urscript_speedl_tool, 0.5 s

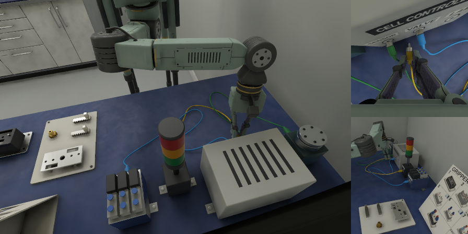R 178 484 326, -2 96 -26, -100 0 9, 13. Base. Camera 1394, -3 77 63, 100 4 0

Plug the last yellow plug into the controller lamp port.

speedl(in_tool([0.018, 0.144, -0.082, 0.08, -0.02, -0.33]), a=5)
rq_move(255)
set_base([0.000, 0.000, 0.000])
